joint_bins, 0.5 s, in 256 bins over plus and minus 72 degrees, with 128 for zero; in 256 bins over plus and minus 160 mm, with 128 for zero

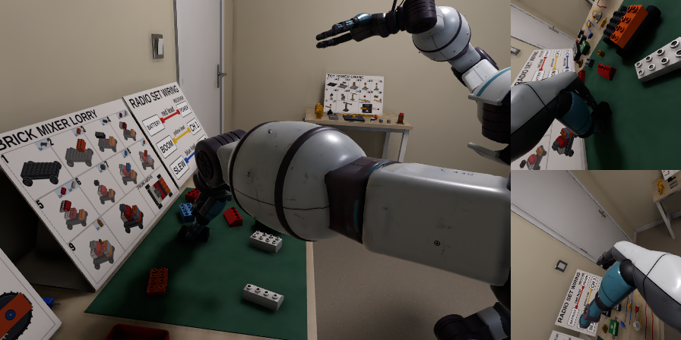R joints 112 120 -36 143 -115 75 -23, 482 -539 450, 97 7 -25, 1 -98 -22, 119, tips 21 -14 152, 30 130 154, 6 130 155. L joints 129 23 -98 83 101 -39 -53, 873 -123 26, 45 -6 -89, 15 99 1, 12, tips 21 -35 153, 23 -81 154, 9 -55 88. Torso joints 269. Base. Camera 825 539 414, -11 -93 -35, -99 11 4

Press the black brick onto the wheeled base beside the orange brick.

128 128 128 128 128 128 128 255 128 128 128 128 128 128 128 128 128 129 128 129 128 128 127 128 0 128 128 128 128 129 128 128 128 123 128 128 128 128
